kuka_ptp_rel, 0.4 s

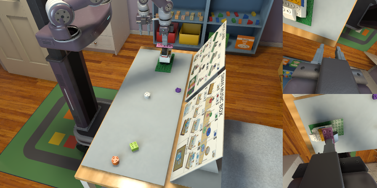R joints -41 73 -12 78 -1 40 39, 447 146 167, 1 0 -100, 4 -100 0, 0. L joints 21 38 26 126 -1 -9 -100, 288 274 146, -1 -1 -100, -99 -17 1, 40. Torso joints 811. Base. Camera 674 -967 873, -24 67 -70, 96 28 -6

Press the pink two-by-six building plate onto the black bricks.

R: PTP_REL {A1 0.12, A2 1.73, A3 0.27, A4 -1.63, A5 0.03, A6 -0.30, A7 -0.14}
L: PTP_REL {A1 0.01, A2 0.10, A3 -0.11, A4 -0.19, A5 -0.07, A6 0.27, A7 0.05}
